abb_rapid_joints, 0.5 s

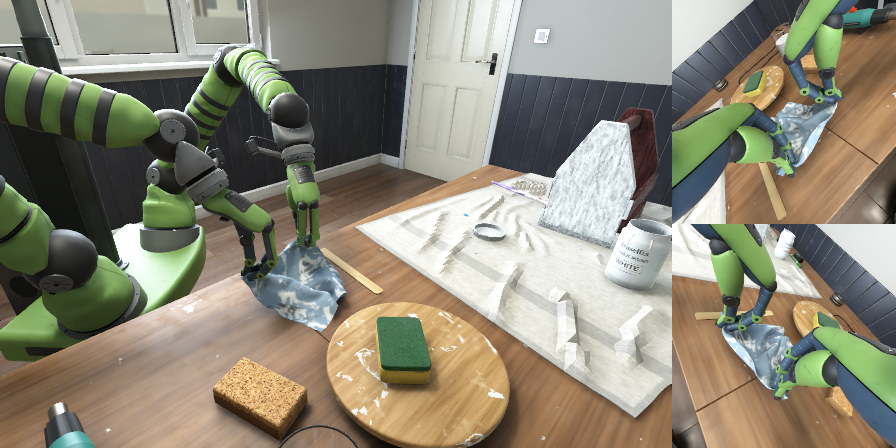R joints -21 -14 -11 131 -49 43 47, 444 -286 72, -7 1 -100, 98 -19 -7, 0, tips 14 36 146, 23 46 142, 6 48 143. L joints -20 37 31 91 -32 43 -1, 523 -169 70, -3 6 -100, -46 89 7, 0, tips 14 -34 146, 23 -47 143, 6 -48 143. Torso joints 165. Camera 614 -816 440, -3 89 -46, 100 4 1
T_ROB_R: MoveAbsJ [-21.5,-13.7,-10.8,130.9,-49.2,42.5,46.6], vmax, fine, tool0;
T_ROB_R: g_MoveTo 0.0;
T_ROB_R: Set_thumb [14.4,35.9,145.9];
T_ROB_R: Set_index [23.1,46.4,142.3];
T_ROB_R: Set_middle [5.5,48.3,143.4];
T_ROB_L: MoveAbsJ [-20.0,36.8,31.3,91.1,-31.9,42.6,-1.0], vmax, fine, tool0;
T_ROB_L: g_MoveTo 0.0;
T_ROB_L: Set_thumb [14.4,-33.7,145.8];
T_ROB_L: Set_index [23.3,-47.2,142.9];
T_ROB_L: Set_middle [6.3,-48.2,142.8];
Set_torso [164.6];

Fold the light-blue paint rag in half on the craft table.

T_ROB_R: MoveAbsJ [-25.0,-21.0,5.3,128.1,-43.8,65.2,61.0], vmax, fine, tool0;
T_ROB_R: Set_thumb [15.7,47.2,144.9];
T_ROB_R: Set_index [21.9,42.0,140.5];
T_ROB_R: Set_middle [5.5,44.4,141.9];
T_ROB_L: MoveAbsJ [-17.6,23.7,35.3,96.1,-25.2,49.8,-1.1], vmax, fine, tool0;
T_ROB_L: Set_thumb [15.6,-46.2,144.9];
T_ROB_L: Set_index [21.8,-41.4,140.5];
T_ROB_L: Set_middle [6.1,-45.1,141.5];
